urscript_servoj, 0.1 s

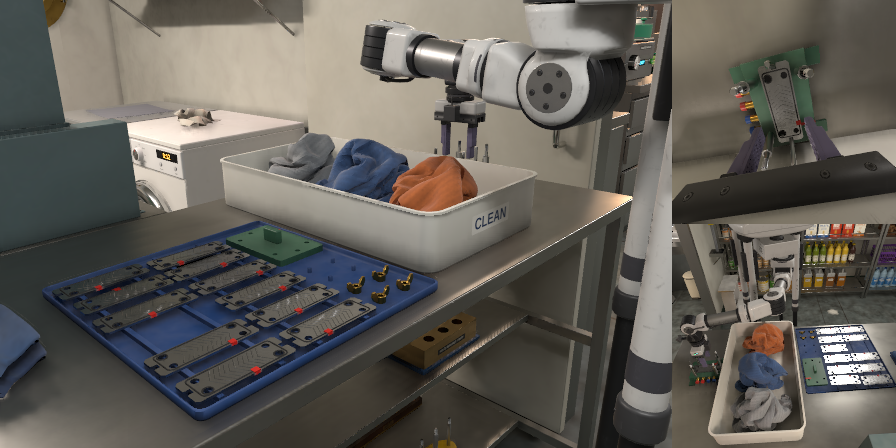R joints 25 97 97 80 82 85 6, 497 -538 101, 0 1 -100, -94 34 0, 56. Torso joints 657. Base. Camera 205 821 403, 39 -86 -33, -91 -40 -3
servoj([0.4357, 1.6880, 1.6941, 1.3911, 1.4304, 1.4771, 0.1036])
rq_move(125)
set_torso([0.657])
set_base([0.000, 0.000, 0.0000])

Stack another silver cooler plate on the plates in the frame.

servoj([0.3143, 1.7526, 1.6394, 1.4880, 1.3789, 1.5272, 0.1250])
set_base([0.000, 0.000, -0.0001])
